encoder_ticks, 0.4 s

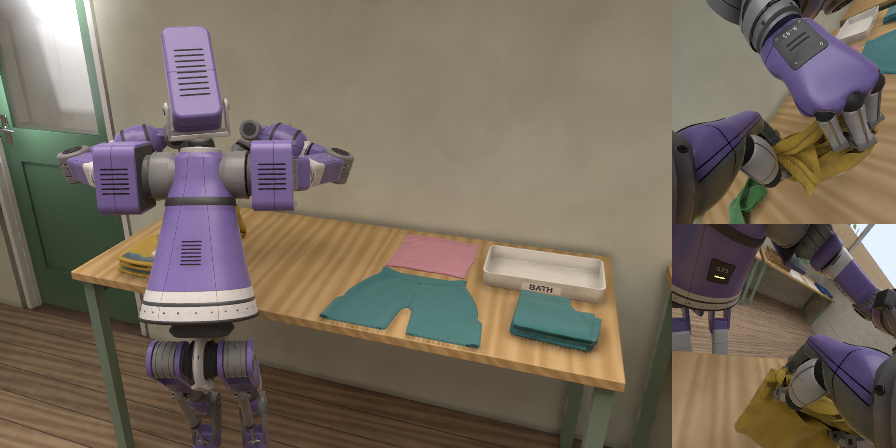R joints 98 33 -67 112 110 -83 -47, 354 -3 247, 0 0 -100, -57 82 0, 3, tips 18 40 123, 21 58 126, 4 57 125, -13 53 122. L joints 102 49 -73 122 78 -65 18, 443 56 247, 0 0 -100, -57 82 0, 6, tips 14 -39 123, 21 -60 125, 4 -59 125, -13 -55 122. Torso joints 455. Base. Camera -1331 -342 879, 92 0 -39, 0 -100 -1
3159,2420,1281,3317,3302,1109,1511,3,18,40,123,21,58,126,4,57,125,-13,53,122,3211,2610,1217,3439,2933,1305,2250,6,14,-39,123,21,-60,125,4,-59,125,-13,-55,122,455,0,0,2048

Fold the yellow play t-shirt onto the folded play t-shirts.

3159,2422,1282,3319,3302,1110,1511,0,17,58,116,20,44,121,4,52,123,-13,52,121,3211,2609,1217,3439,2933,1304,2251,0,17,-57,116,20,-48,121,4,-54,123,-12,-55,122,455,-5,25,2207
